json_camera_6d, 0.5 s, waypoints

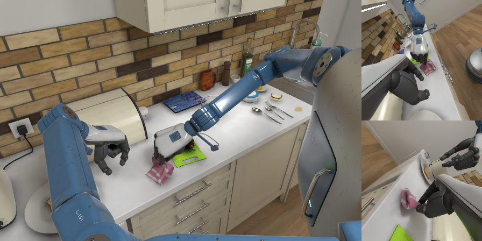R -75 171 1116, -30 56 77, -84 22 -49, 0, tips 20 56 177, 24 74 179, 9 64 88, -15 61 79, -31 60 71. L -230 158 927, 2 82 58, -66 44 -60, 20, tips 21 -37 177, 22 -96 178, 9 -62 105, -14 -57 94, -30 -55 85. Camera 1765, -2 -82 -58
{"right": {"position": [-0.075, 0.171, 1.116], "rotation": [0.450, 0.796, -0.404, -0.841, 0.225, -0.493], "gripper": 0.000, "thumb": [0.020, 0.056, 0.177], "index": [0.024, 0.074, 0.179], "middle": [0.009, 0.064, 0.088], "ring": [-0.015, 0.061, 0.079], "little": [-0.031, 0.060, 0.071]}, "left": {"position": [-0.230, 0.158, 0.927], "rotation": [0.749, 0.372, -0.549, -0.663, 0.444, -0.603], "gripper": 0.020, "thumb": [0.021, -0.037, 0.177], "index": [0.022, -0.096, 0.178], "middle": [0.009, -0.062, 0.105], "ring": [-0.014, -0.057, 0.094], "little": [-0.030, -0.055, 0.085]}}

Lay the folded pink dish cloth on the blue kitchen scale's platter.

{"right": {"position": [-0.077, 0.164, 1.109], "rotation": [0.465, 0.791, -0.397, -0.847, 0.266, -0.461], "gripper": 0.000, "thumb": [0.025, 0.092, 0.162], "index": [0.031, 0.039, 0.163], "middle": [0.009, 0.064, 0.089], "ring": [-0.015, 0.062, 0.078], "little": [-0.031, 0.059, 0.072]}, "left": {"position": [-0.229, 0.158, 0.927], "rotation": [0.749, 0.372, -0.549, -0.662, 0.444, -0.603], "gripper": 0.020, "thumb": [0.021, -0.037, 0.176], "index": [0.021, -0.096, 0.178], "middle": [0.009, -0.061, 0.105], "ring": [-0.014, -0.057, 0.094], "little": [-0.030, -0.056, 0.085]}}
